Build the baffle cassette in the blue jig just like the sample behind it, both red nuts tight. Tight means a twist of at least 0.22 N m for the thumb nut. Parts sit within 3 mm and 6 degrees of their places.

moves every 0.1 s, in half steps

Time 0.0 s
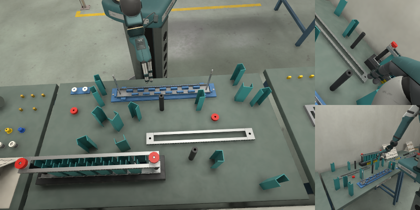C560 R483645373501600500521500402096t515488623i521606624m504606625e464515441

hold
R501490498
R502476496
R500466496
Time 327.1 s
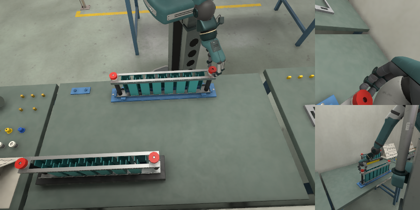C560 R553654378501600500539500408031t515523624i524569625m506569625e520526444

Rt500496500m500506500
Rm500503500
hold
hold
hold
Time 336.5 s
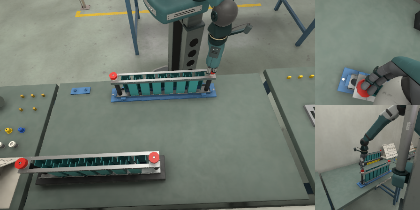C560 R555648381531580551459560431041t515518624i523574626m506575625e521531438

R510516496504618502500
R509514495502618501500m501512503
R508516492502618501500
R506516492502616501500i503514501m500512503
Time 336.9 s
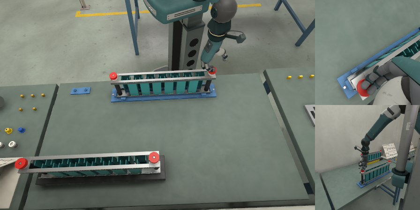C560 R558648379559580512422560483042t515518624i524575625m507575625e521529441

R504516491502616501500
R501516492500616500500
R499516493500616500500
R497518492500610500500
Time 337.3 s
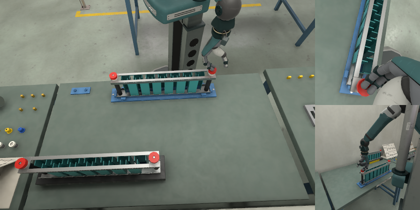C560 R557647375550580466434560545042t515518624i524576625m507576626e523529442

R498518495500572500500m500511502
R499518497500530500500i502513500
hold
hold
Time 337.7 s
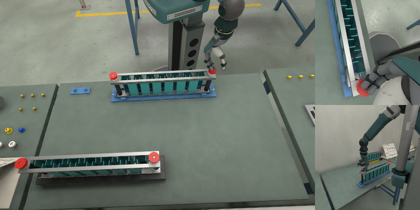C560 R556648374536580453451560564042t515518624i524575625m507575625e524530441

R500504500i502514501
R500494500498494499500
R501494503500456500500
R501498507500416500500i502509500
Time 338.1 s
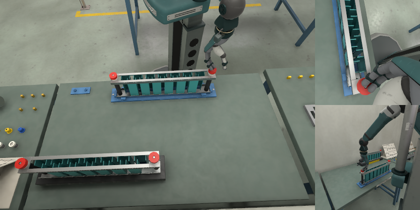C560 R557646374539580454448560561048t515518624i525581626m507582627e523529442

R502502510500392500500i501505499m500502499
R502504510500386500500i501502499m500500499
R501504509500386500500i500500499m500498499
R500504506498386499500i500498500m500494499
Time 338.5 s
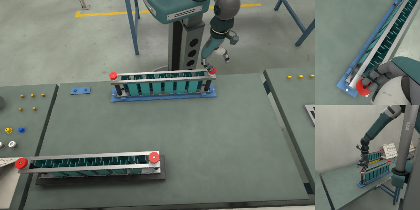C560 R558646378560580500420560501051t515518624i525584625m507584626e522529442

R499502508498386499500i500497500m500493499
R497502507500384500500i500496501m500494499
R495500507500382500500i499495500
R493500506500382500500i499495500
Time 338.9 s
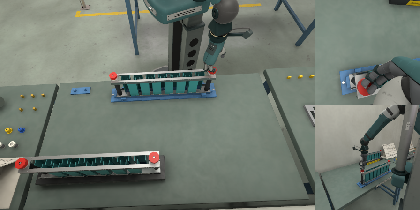C560 R557646381541580544445560442045t515518624i525579626m507577625e521530439

R491500505498382499500
R490500504500382500500
R491500501500380500500i500499500
R492500499500378500500
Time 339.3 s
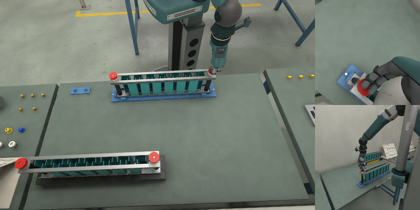C560 R553646382494580560507560421043t515518624i524576626m507576625e522532437

R493500497500378500500
R491500496500378500500
R492500494500376500500
R494500493500376500500
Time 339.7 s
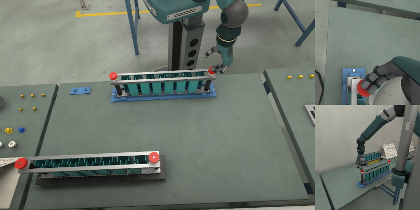C560 R550646380450580534566560455043t515518624i524576626m507576625e524534436

R497500492500376500500
R498500490500376500500
R499500491500376500500
R504500491500378500500
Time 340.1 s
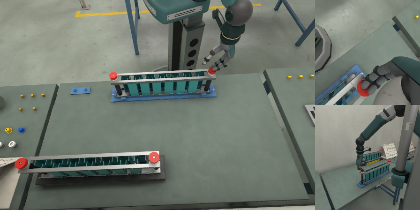C560 R549646377441580490579560513043t515518624i524576626m507576625e526533438

R506500492500378500500
R507502494500378500500
R506502496500378500500
R508500497500380500500
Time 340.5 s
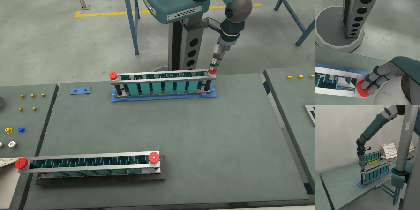C560 R551647374470580448540560569043t515518624i524576626m507576625e526531440

R510500498500382500500
R509502499502392501500
R506510500500430500500
R502518501500478500500
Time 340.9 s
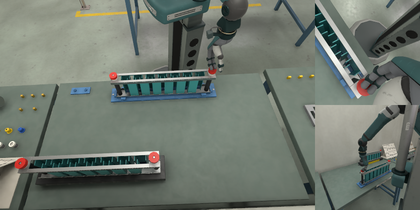C560 R555647373517580442477560577042t515518624i524575625m507576625e525530441

R496516500500542500500
R494514498500590500500
R493512497500614500500i500505500
R490510498500622500500i500506501m500505502
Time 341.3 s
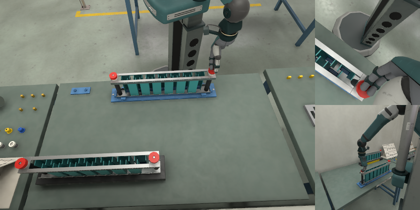C560 R553648374488580441515560579038t515518624i523571625m506572624e526532440

R491510501498624499500i500507501m500506502
R490510502498624499500i501508501
R491510505498624499500m500507503
R492510508500624500500i501509501m500508503
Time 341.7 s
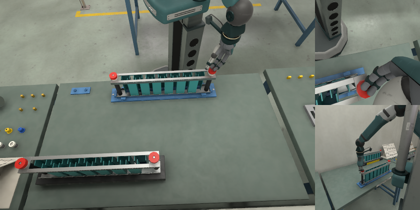C560 R550648375451580465565560547039t515518624i523572625m506573624e527534437

R494512508500626500500i501510501
R496512509500626500500i502510501m500509502
R498512510502626501500i502510501
R500512511502628501500i502511501m501510502
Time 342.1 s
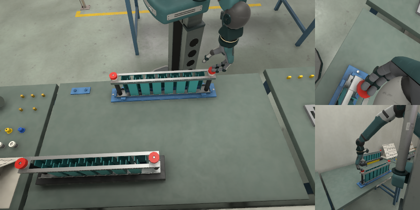C560 R549648379442580514578560480040t515518624i523573625m506573625e525535436

R502512510502628501500i502511501m501510503
R504512510502626501500i502512501
R507512509502624501500m500510503
R508514508502624501500i502512501m500511503
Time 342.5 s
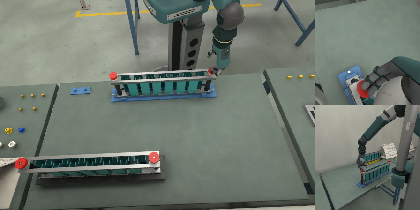C560 R552648382481581556526559424041t515518624i523574625m506574625e523533436

R509514504504624502500
R510514502504624502500i503513501
R511514500504622502500m501511502
R509514499502620501500m501512502
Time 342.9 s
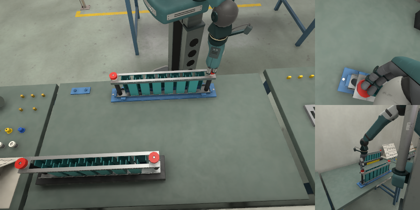C560 R555648381531580551459560431041t515518624i523574625m506574625e521531438

R510516498502618501500i503513501
R509516495502618501500
R507516494502618501500
R506516492502616501500
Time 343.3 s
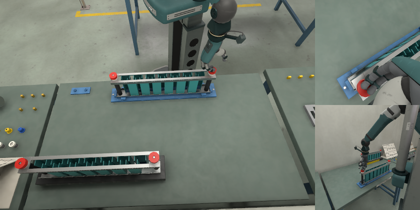C560 R557648379559580512422560483042t515518624i524575625m507575625e521529441

R503516493502616501500i503513500
R501516492502616501500m500511502
R499516491500616500500i502514500
R497516492500610500500
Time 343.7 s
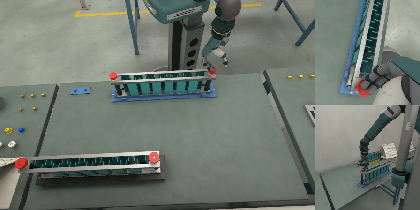C560 R557648376553580471430560538042t515518624i524575625m507576625e523529442

R497516497500572500500i502513501
R501516498500530500500
R500516500
hold
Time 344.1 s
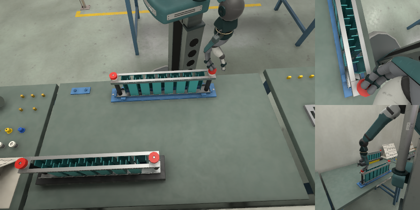C560 R556648374536580452451560564042t515518624i524575625m507576625e524530441

R500514500m500511503
R500504500
R502494501500494500500
R503494503500456500500
R503500508500414500500m499506500
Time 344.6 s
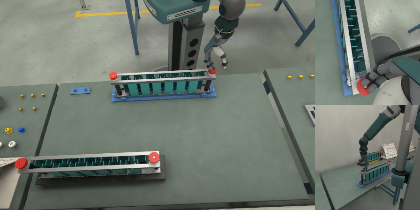C560 R557646374542580457444560558049t515518624i525583626m507582628e523529442

R501504509500392500500i500504500m499502500
R501504509500388500500i500502500m500500499
R501504507498386499500i500501500m500498499
R501504507498386499500i500499500m500496499
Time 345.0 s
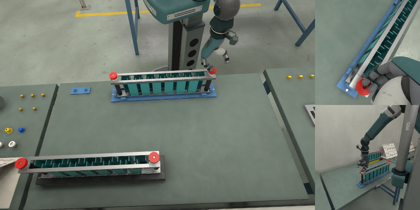C560 R558646378560580500420560501050t515518624i524583626m506583627e522529442

R499504508500386500500i500497500m500494499
R497504507500384500500i500496500m500494499
R495502507500384500500i500496499
R493500506498382499500i500497499
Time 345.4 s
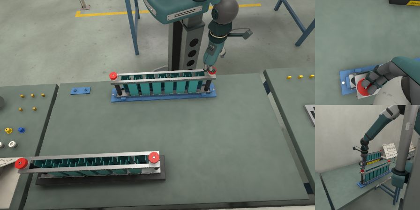C560 R557647381541580544445560443045t515518624i524579626m506576626e521530439

R491500505498382499500i500497499
R492500503500380500500
R491500501500380500500
R492500499500378500500
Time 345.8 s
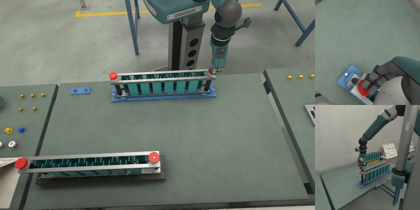C560 R554647382501580560499560420043t515518624i524576625m506576626e522532437

R490500498500378500500
R491500496500378500500
R492500492500378500500
R494500493500376500500
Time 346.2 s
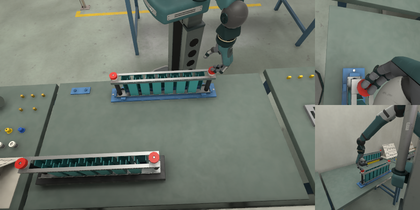C560 R550647380450580534566560455043t515518624i524576625m506576626e524534436

R497500492500376500500
R499500491500376500500
R501500492500376500500
R501500492500376500500
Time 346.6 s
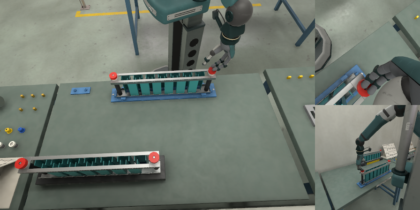C560 R549647377442580483577560522043t515518624i524576625m506576626e526533438

R506500492500378500500
R505500493502380501500
R507500494502380501500
R508500497500380500500
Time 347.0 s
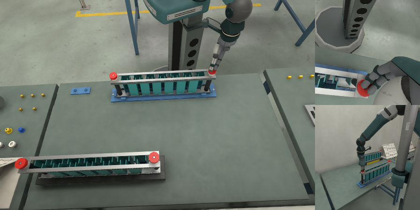C560 R551647373475580445533560573043t515518624i524576625m506576626e526531440

R509500499500382500500
R508502501500390500500
R506512500500430500500
R502520501500478500500
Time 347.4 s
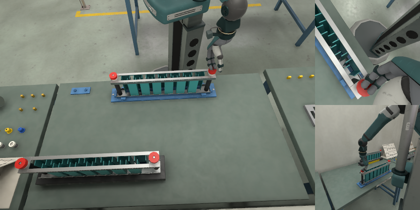C560 R555648373517580443477560577043t515518624i524576625m506576625e525530441

R498516499500542500500
R494512498500590500500i500502501
R493510497500614500500i500504501m501505501
R493510497498620499500i500505502m501506502
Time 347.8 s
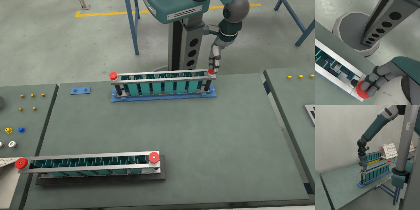C560 R553649374488580442515560579038t515518624i524572624m506572624e526532440

R491510501498622499500i500506502
R490510502498624499500i500507502m501507502
R492512503500626500500i500508501m501507502
R491512505500626500500i501509501m501508502
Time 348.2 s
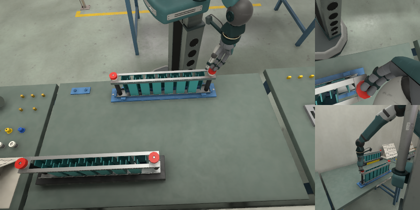C560 R550648376448580470569560539039t515518624i523571625m507573624e527534437

R492512508500626500500i501510501
R494512508500626500500i501511501m500509503
R498512510502626501500
R500512511502626501500i502512501m500509503
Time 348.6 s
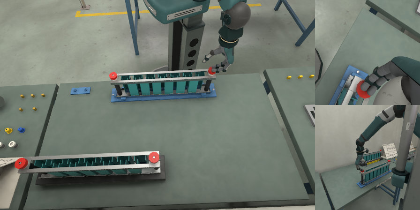C560 R550648379442580515577560479040t515518624i523572625m506574624e525535436

R502514510502626501500i502512500
R502514510502626501500i502513500m501510502
R505512509502626501500
R508512508504624502500i502513501m501511503
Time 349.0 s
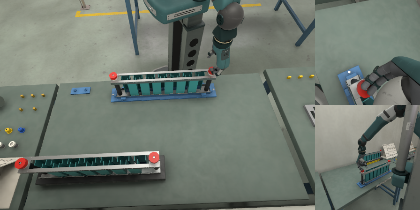C560 R552648382481581556526559424041t515518624i523574625m506574625e523533436

R509514504504624502500
R510514502502622501500i502513501
R510514502502622501500m501511503
R509514499504620502500
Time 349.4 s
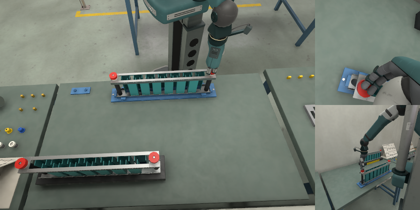C560 R555648382525580554467559426041t515518624i523575625m506575625e521531438

R510516498504620502500
R509516495502618501500i502512500
R507516494502616501500
R505516493502616501500i502513501
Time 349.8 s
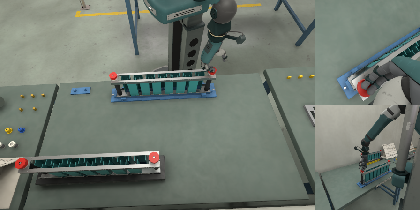C560 R558648379559580512422560483042t515518624i524576625m506575625e522530440

R503516493502616501500m501511502
R501516492502616501500i502512501
R499516493500616500500m500511502
R499518493500610500500
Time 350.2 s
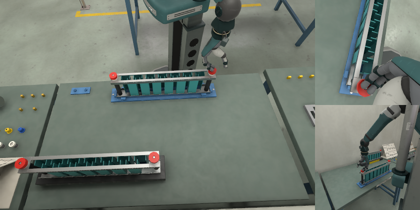C560 R557648375550580466434560545042t515518624i524575625m507576625e523529441

R500518496500572500500
R501516498500530500500
hold
hold
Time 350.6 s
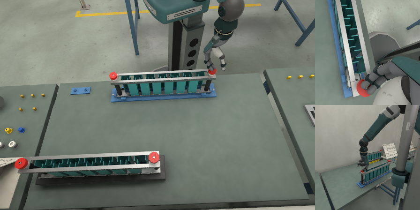C560 R556648374536580453451560564042t515518624i524575625m507576625e524530441

R500504500
R502494501498494499500i502513501m499510502
R503494503498456499500
R503498508500416500500i501508500
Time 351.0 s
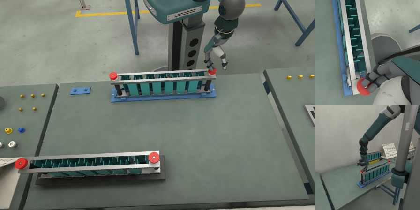C560 R557647374542580457444560557049t515518624i525582626m506583627e523529442

R501502509500394500500i500505500m500502500
R501504507500386500500i500502499m500499499
R501504507500386500500i500500499m500497499
R501504507500384500500i500499500m500495499
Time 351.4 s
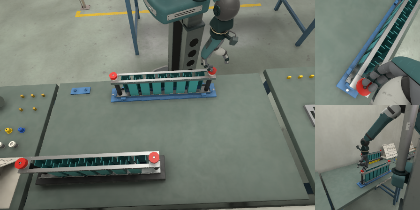C560 R558647378560580500420560501050t515518624i525583626m506583626e522529441

R499502508498384499500i500498500m500494499
R496502509498384499500i500497500m500495499
R494500508500384500500i500496500
R493500506500382500500i500496500
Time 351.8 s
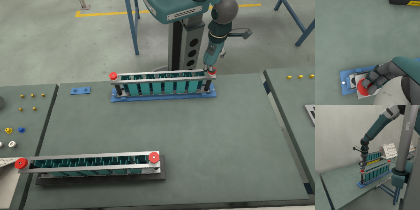C560 R557647381541580544445560442045t515518624i524580626m506576625e521530439

R491500505500382500500i499496500
R492500503500382500500
R491500501500380500500
R489500500500378500500i500499500
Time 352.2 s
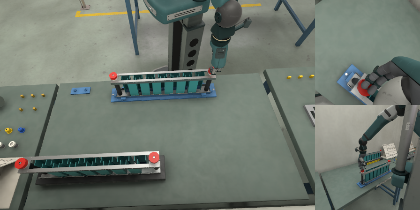C560 R553647382494580560507560421043t515518624i524576626m506576625e522532437

R490500498500378500500
R492500494500378500500
R494500493500376500500
R494500493500376500500
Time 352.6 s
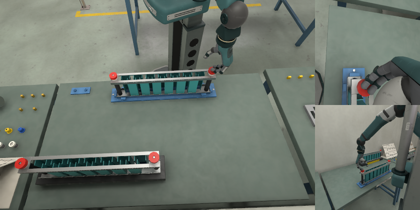C560 R550647380450580534566560455043t515518624i524575626m506576625e524534436

R497500492500376500500
R498500490500376500500
R499500491500376500500
R503500493500378500500
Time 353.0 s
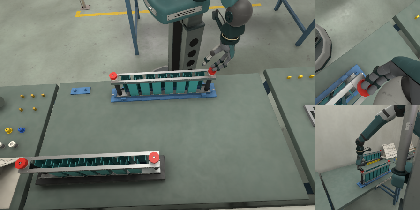C560 R549647376442580483577560522043t515518624i524575626m506576625e526533438

R506500492500378500500
R508500492500378500500
R507502494500378500500
R508500497500380500500
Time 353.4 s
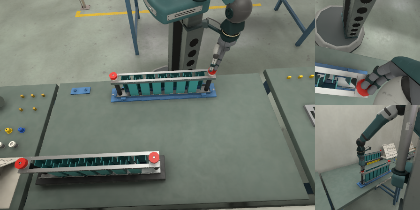C560 R552647373475580445533560573043t515518624i524575626m506576625e526531440

R509500499500382500500
R508502501500390500500
R506512502500430500500
R502520501500480500500
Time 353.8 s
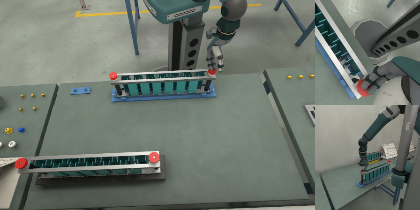C560 R555648373517580442477560576042t515518624i524575625m506576625e525530441

R498516499500542500500
R495512496500588500500i500503500m501502501
R493510495500614500500i501505501m501504502
R491510496500620500500i501506501m501505502
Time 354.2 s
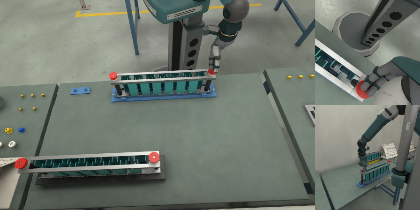C560 R553649374488580441515560579039t515518624i523572625m506572624e526532440

R489510500498624499500i501507501m501506502
R490512502498624499500i501507501m501506502
R491512505500624500500i501508501m501507502
R491510507500626500500i501509501
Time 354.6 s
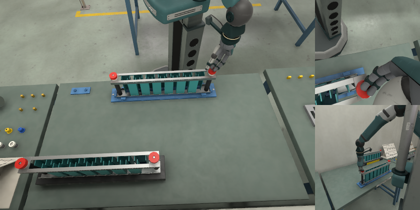C560 R550649375451580464565560547039t515518624i524572625m506572624e527534437

R492510508500626500500i501510501m501508503
R493512510500626500500i501510501m501509503
R497512512502628501500i501510501
R499512513502626501500i501511501m501509503
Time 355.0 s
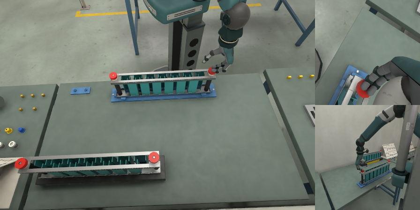C560 R549649378442580514578560479040t515518624i524573625m506573625e525535436

R502512512502626501500
R504512510502626501500i501512501m501510503
R507514509504626502500
R508514508504624502500i501512501m501510502
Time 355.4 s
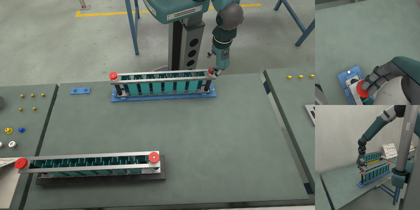C560 R552649381481581556526559424041t515518624i523574625m506574625e523534436

R510514507504624502500
R511514505502622501500i502513501m501511502
R511514500502622501500
R512514498504620502500
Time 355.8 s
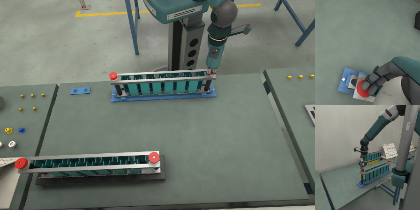C560 R555648382526580554467559426041t515518624i523574625m506575625e521531438

R510514498504618502500i502513500m501511502
R509516495502618501500
R507516494502618501500
R506516492502618501500m501510503
